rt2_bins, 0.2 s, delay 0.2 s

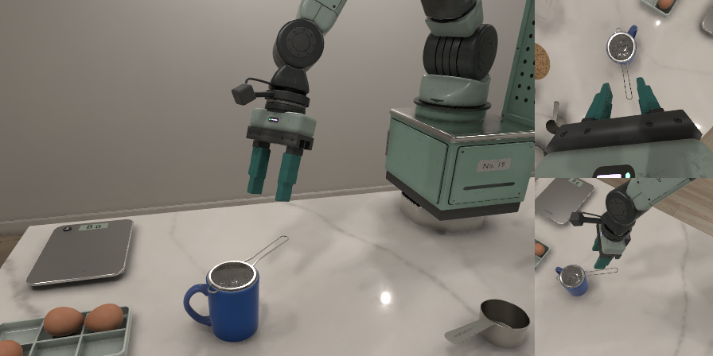R 480 217 203, 26 26 -93, 65 -76 -4, 45. Camera 602 786 461, -19 -91 -38, -98 21 -1

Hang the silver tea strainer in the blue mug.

1 128 128 128 128 128 128 134
